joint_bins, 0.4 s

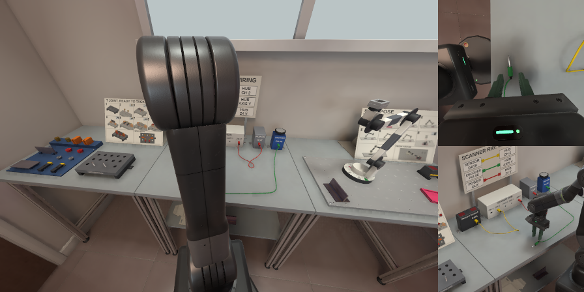R joints -9 13 113 10 53 -84, 372 14 59, 1 14 -99, 100 -5 0, 32. Torso joints 392. Base. Head -6 36. Camera -82 -8 589, 80 -8 -59, -10 -100 0

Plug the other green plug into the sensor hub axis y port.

128 137 133 130 114 125 75 128 128 128 128 128 128
